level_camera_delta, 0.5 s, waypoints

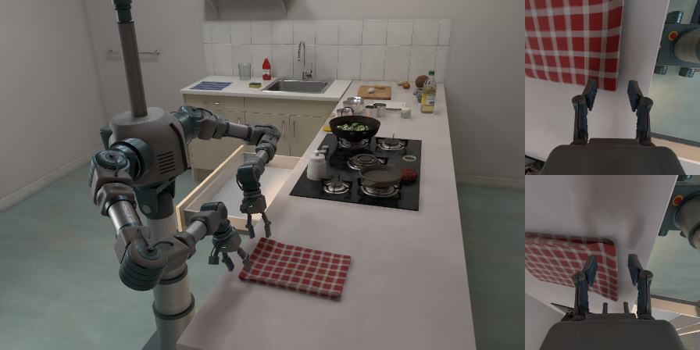R -107 838 1135, 28 95 12, -91 23 34, 51. L -42 837 1319, 14 95 -28, -92 23 31, 51. Base. Camera 1792, -2 42 91, 100 4 0

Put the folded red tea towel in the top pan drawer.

R541443482495500487500 L543442489495500487500 B500500500
